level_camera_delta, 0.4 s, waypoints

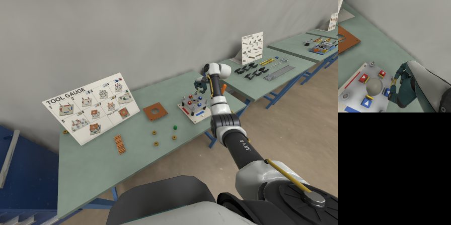R 211 503 641, -1 100 0, -52 0 86, 9, tips 18 29 106, 18 63 108, 6 44 66, -10 41 60, -21 41 54. Base. Head -12 48. Camera 1502, 0 75 66, 100 0 0

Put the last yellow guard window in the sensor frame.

R508528498500501499496t500502499i501496498m500500500r500500500l500500500 B500500500
